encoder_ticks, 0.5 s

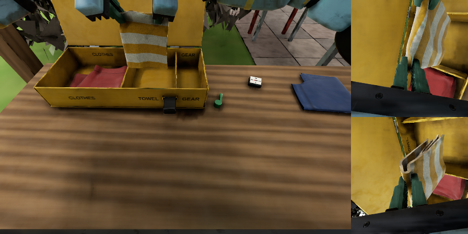R joints 138 7 -86 69 -105 71 -29, 680 46 277, 61 24 -76, -78 0 -63, 9. L joints 127 34 -71 86 72 -77 -43, 682 149 277, 61 -24 -75, -77 1 -63, 8. Torso joints 344. Base. Head 0 52. Camera 210 0 437, 62 0 -79, 0 -100 0
3613,2124,1067,2832,855,2853,1721,9,3497,2430,1239,3030,2872,1173,1559,8,344,0,0,2048,2048,2639

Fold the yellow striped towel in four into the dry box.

3560,2030,1062,2580,838,2746,1566,5,3462,2344,1235,2830,2825,1277,1443,5,344,0,0,2048,2048,2638
